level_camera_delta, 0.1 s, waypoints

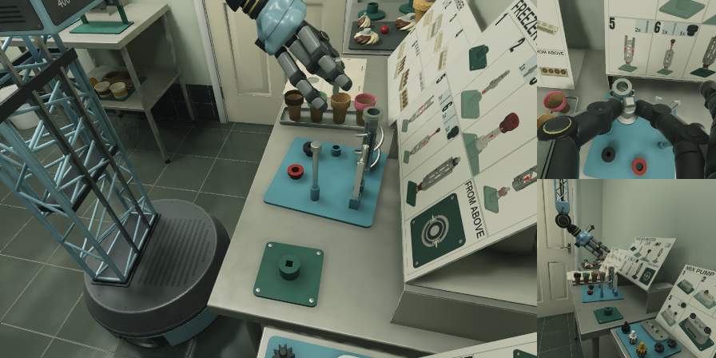R 105 317 619, 74 65 -16, -21 -1 -98, 12, tips 0 -17 175, 30 95 176, 0 18 177, -30 95 176. Camera 588, -6 71 71, 100 8 0

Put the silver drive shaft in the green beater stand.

R491487472501497501488t500525487i500501500m500459476r500501500
